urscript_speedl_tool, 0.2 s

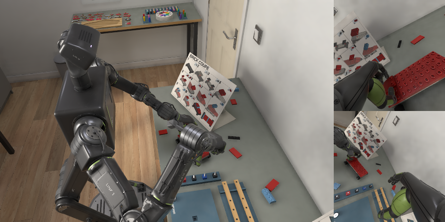R 108 736 564, 0 100 1, 67 0 74, 84, tips 15 -3 124, 24 96 126, 6 97 126, -10 40 66, -22 39 59. L 62 1004 910, 6 100 -6, -86 3 -50, 16, tips 17 -25 107, 17 -67 108, 7 -44 63, -10 -43 56, -22 -42 51. Base. Camera 1061, -3 68 74, 100 5 0

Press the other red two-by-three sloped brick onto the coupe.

speedl(in_tool([0.000, 0.000, 0.000, 0.00, 0.00, 0.00]), a=5) # right
rq_move(30) # right
set_thumb([0.000, 0.000, 0.000]) # right
set_index([0.000, 0.000, 0.000]) # right
set_middle([0.000, 0.000, 0.000]) # right
set_ring([0.000, 0.000, 0.000]) # right
set_little([0.000, 0.000, 0.000]) # right
speedl(in_tool([0.004, 0.003, 0.005, 0.00, 0.00, 0.00]), a=5) # left
rq_move(254) # left
set_thumb([0.000, 0.000, 0.000]) # left
set_index([0.000, 0.000, 0.000]) # left
set_middle([0.000, 0.000, 0.000]) # left
set_ring([0.000, 0.000, 0.000]) # left
set_little([0.000, 0.000, 0.000]) # left
set_base([0.000, 0.000, 0.00])
